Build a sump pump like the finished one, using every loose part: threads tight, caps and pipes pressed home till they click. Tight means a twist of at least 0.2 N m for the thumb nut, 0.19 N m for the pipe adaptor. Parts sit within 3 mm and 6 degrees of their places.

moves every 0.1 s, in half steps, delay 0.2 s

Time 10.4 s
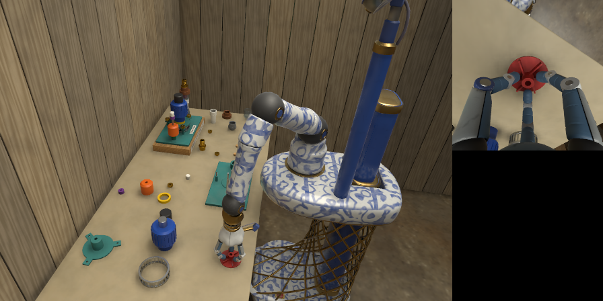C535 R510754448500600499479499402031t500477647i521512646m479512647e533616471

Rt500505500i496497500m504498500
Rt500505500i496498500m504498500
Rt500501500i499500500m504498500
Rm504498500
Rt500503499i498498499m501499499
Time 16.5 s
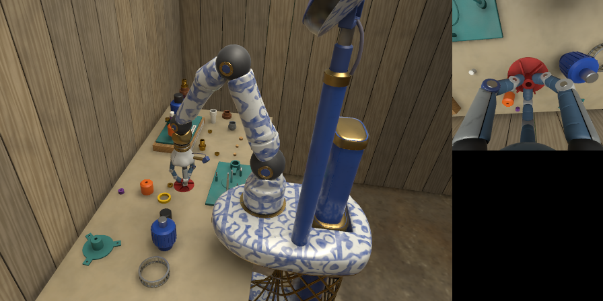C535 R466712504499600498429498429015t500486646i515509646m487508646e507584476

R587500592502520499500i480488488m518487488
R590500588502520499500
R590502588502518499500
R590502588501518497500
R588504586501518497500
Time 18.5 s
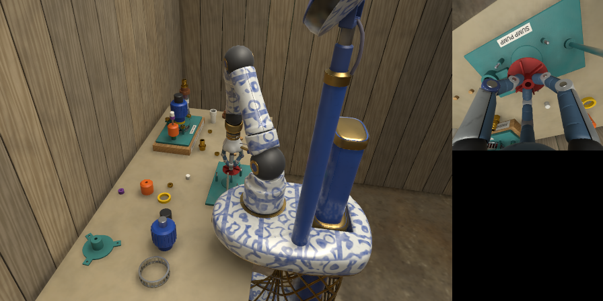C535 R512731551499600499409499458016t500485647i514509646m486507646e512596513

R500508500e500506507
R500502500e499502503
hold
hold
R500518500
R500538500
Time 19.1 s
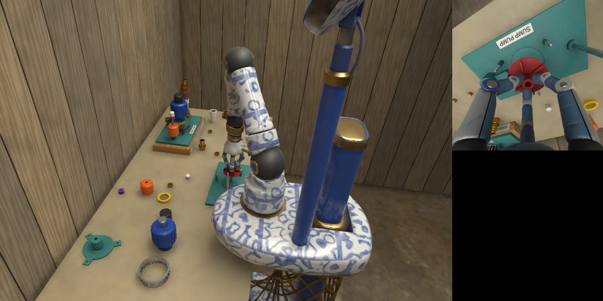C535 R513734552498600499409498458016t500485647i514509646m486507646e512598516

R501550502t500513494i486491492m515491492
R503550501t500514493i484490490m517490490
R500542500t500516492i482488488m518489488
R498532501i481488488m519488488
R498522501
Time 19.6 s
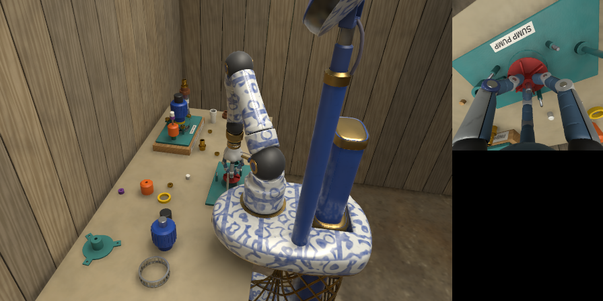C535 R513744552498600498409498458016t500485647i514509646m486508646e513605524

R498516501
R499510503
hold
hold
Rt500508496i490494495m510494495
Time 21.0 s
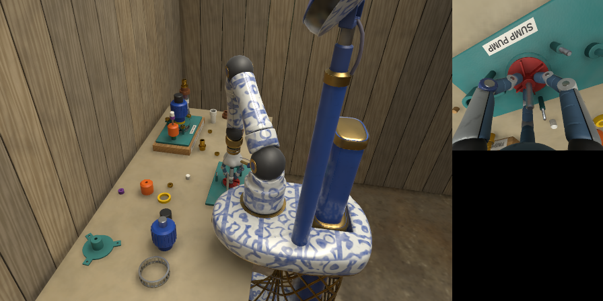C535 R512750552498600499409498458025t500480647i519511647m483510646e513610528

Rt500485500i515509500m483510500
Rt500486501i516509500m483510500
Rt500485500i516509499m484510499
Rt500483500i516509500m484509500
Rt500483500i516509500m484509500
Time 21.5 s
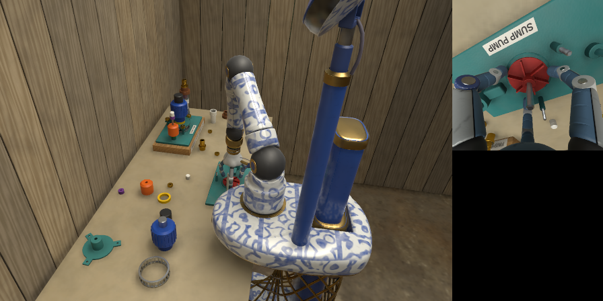C535 R512750552498600499409498458080t500451647i541524647m459524647e513610529

Rt500486500i513507500m487507500
Rt500490500i507504500
hold
Rt500498500
Rt500501500
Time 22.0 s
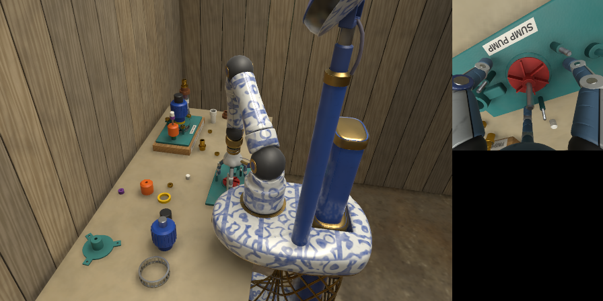C535 R512750552498600499409498458129t500427647i563536647m437536647e513610529

hold
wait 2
R500498500
R500484500
R502460499
R499428498
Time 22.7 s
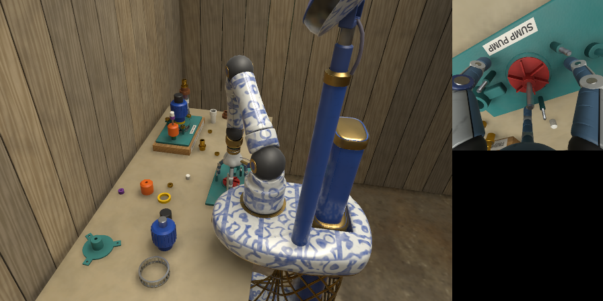C535 R512749552498600499409498458131t500427647i564536647m436537647e513609528

R496398500
R484388489
R466394472499500498500
R445418449
R425452431
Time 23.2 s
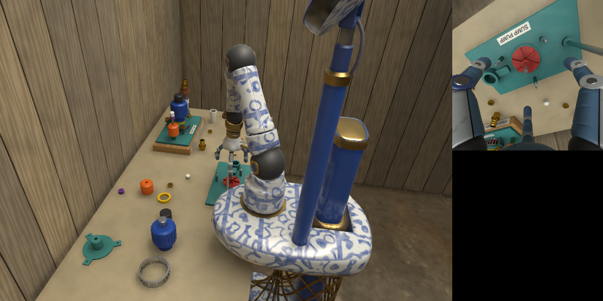C535 R510725550498600499409498458131t500427647i563536647m436537647e513595512

R411480421
R409496417
R411502416
R410502412e469500449
R413500408e470500448
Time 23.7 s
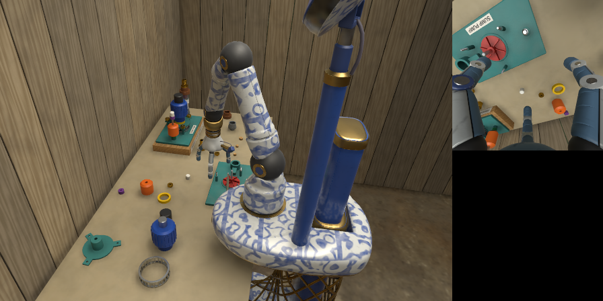C535 R488716530499600499409499458131t500427647i563536647m436537647e509586491

R418500405500498500500
R426502400
R431502392
R438500388
R447500387
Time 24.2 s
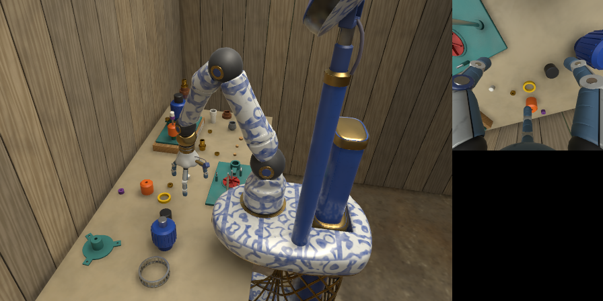C535 R466717504500600500410500457131t500427647i563536647m436537647e501586476

R453500386
R458500382
R466500380
R472500379
R474502378497498499500e496512439
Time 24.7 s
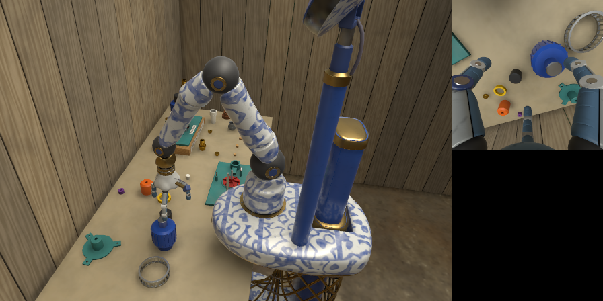C535 R453717472500600500410500457131t500427647i563536647m436537647e498587461

R473504376
R474522382
R478550399
R483574426
R491590459
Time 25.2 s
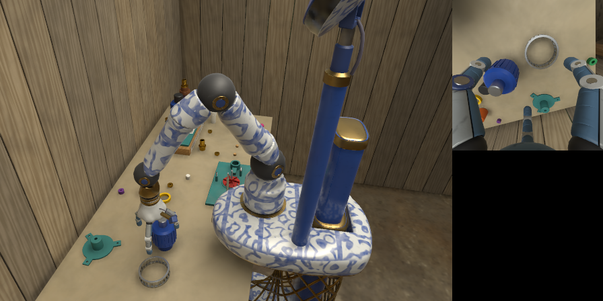C535 R446721439500600500410500457131t500427647i563536647m436537647e495592445

R497582483
R499558498
R499532503
R499518503
R500510500
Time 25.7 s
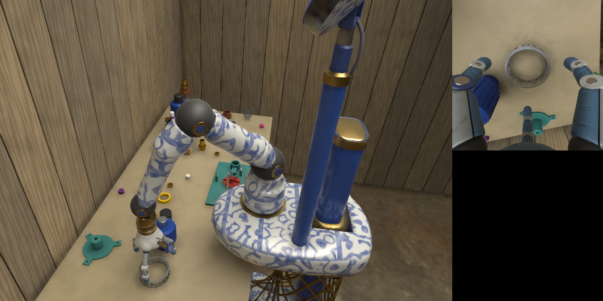C535 R444740431500600500410500457131t500427647i563536647m436537647e483605436

hold
hold
hold
R501520502
R503540501
R500542500
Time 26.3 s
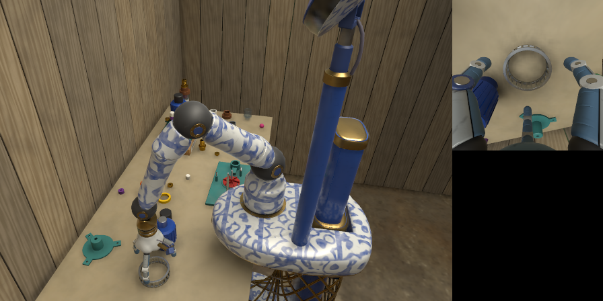C535 R444742431500600499410499457131t500427647i563536647m436537647e481607436

R500532500
R500522500
R500514500
hold
hold
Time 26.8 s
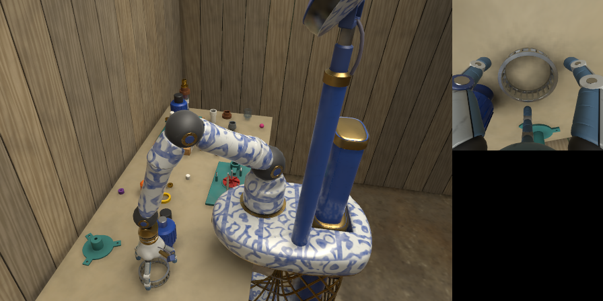C535 R444751431500600499410500457131t500427647i563536647m436537647e475614435

hold
Rt500505500i497498500m504498500
hold
Ri497498500m504498500
Rt500502500i497498500m504498500
Ri497498500
Rt500502500i497498500m504498500
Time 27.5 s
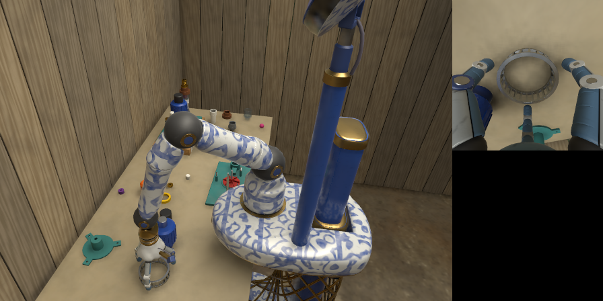C535 R444752431500600499410499457121t500432647i560534647m441534647e475614435

Rt500503500i497498500m504498500
Rt500503500i496498500m504498500
Rt500503500m504498500
Rt500503500i496498500m504498500
Rt500503500i496498500m504498500
Rt500503500m504498500
Rt500503500i496498500m504497500
Rt500503500i501501500m499500500
Rt500504500i501501500m499500500
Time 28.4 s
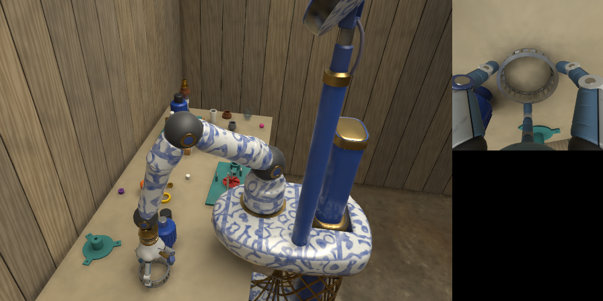C535 R444752431500600499410499457103t500440647i552530647m450529647e475614435

Rt500500499i499499500m502499500
Rt500505500i491495500m509495500
Rt500511500i484491499m516491499
Rt500515500i481489499m519489499
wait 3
R500472500
R500442500
R502410503
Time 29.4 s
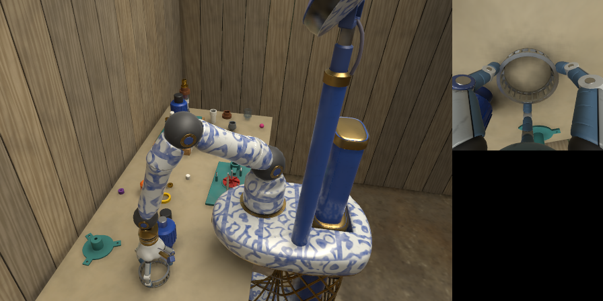C535 R444751431500600499410500457099t500442647i551529647m451528647e475614435

R502386508
R504378514
R507382526e576434528
R511396552
R517412577
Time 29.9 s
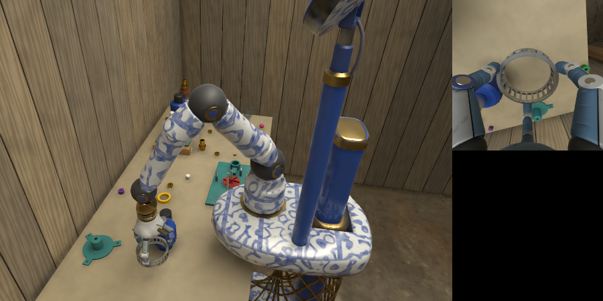C535 R445724433499600499410499456099t500442647i551529647m451528647e490597440

R518434597
R522456611
R525478621
R527492627
R528498626
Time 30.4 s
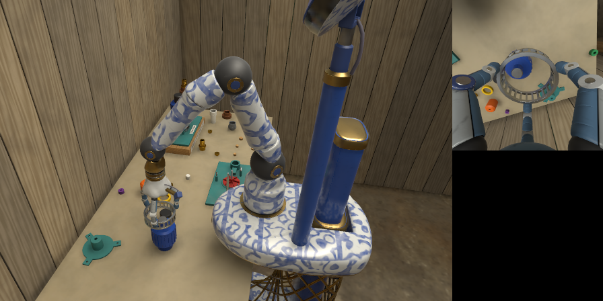C535 R450705457499600498410499456099t500442647i551529647m451528647e506585454

R532498624
R538498620
R545496615
R556496614
R565496610
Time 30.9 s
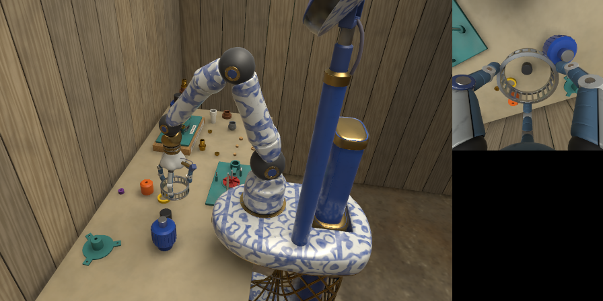C535 R459705490499600498410499456099t500442647i551528647m451528647e509583466

R572498606m517489498
R578500600e507500526
R583500597
R587498592
R592498589
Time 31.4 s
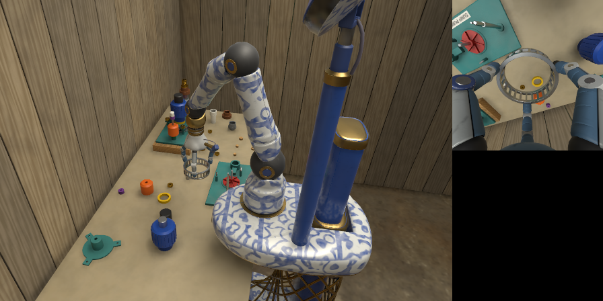C535 R478704519499600498410498456099t500442647i551528647m451527647e512582475

R593500586
R594516583
R589536579
R575568569
R557594554
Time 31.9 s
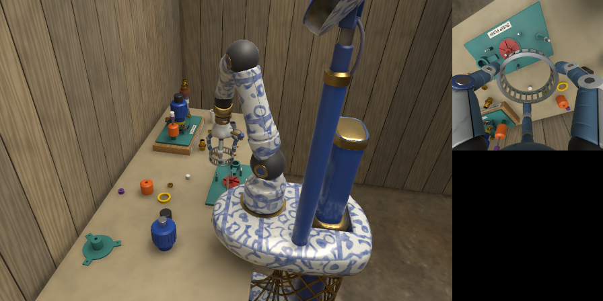C535 R502707542499600498410498456099t500442647i551528647m450527647e513584487

R534610533
R515612512
R506598501e491556574
R503576501e498548558
R500550500e505532539
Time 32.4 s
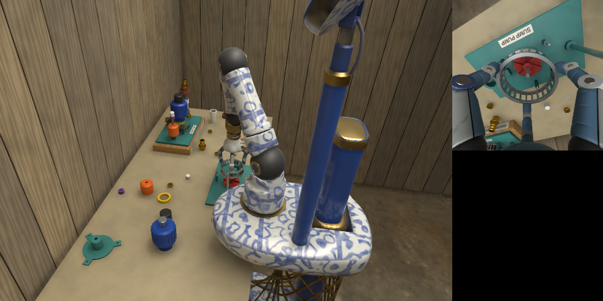C535 R512734552500600498410499456099t500442647i551528647m450527647e507598512

R502528499e507518524
R502516499e504510514
R500508500e502506508
R500504500e501504502
R500500500e500502500
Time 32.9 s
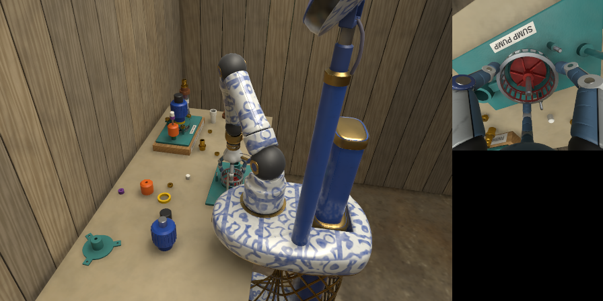C535 R513744552500600499410499456099t500442647i551528647m450527647e507606522

hold
hold
hold
R496506498m519490498
R493514497503500501500
R494516499
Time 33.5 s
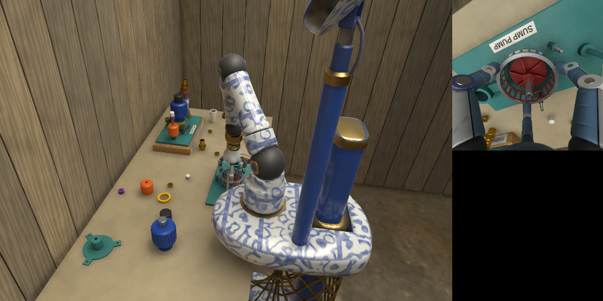C535 R513745552500600499410499457099t500442647i551528647m450527647e507606523

R500514500
R500510500
hold
hold
Rt500507500i491496500m509495500
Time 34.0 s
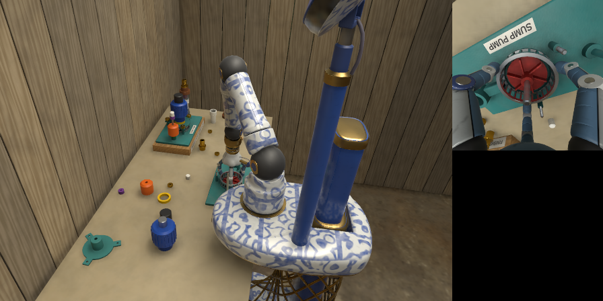C535 R512749552500600500410500457099t500442647i551528647m451527647e508609525

Rt500501500i500500501m500500501
Rt500499500i501500500m499500500
R499500498t500499500i501501500m499501500
Rt500498500i501501500m499501500
R500500500t500498500i502502500m498502500
Rt500493500i506504500m493505500
Rt500494500i504503500m494504500
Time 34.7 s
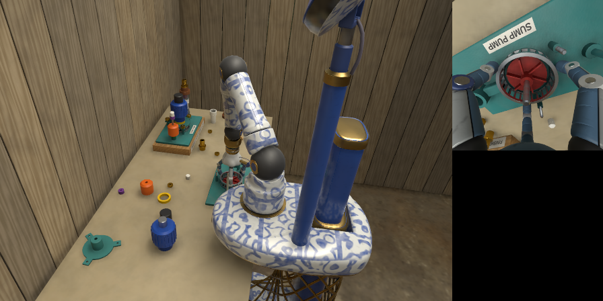C535 R512749551500600500410500457105t500439647i553529647m448528647e508609525

Rt500496500i503503500
hold
Ri500501500
Rt500501500
R500498500
hold
R500484500
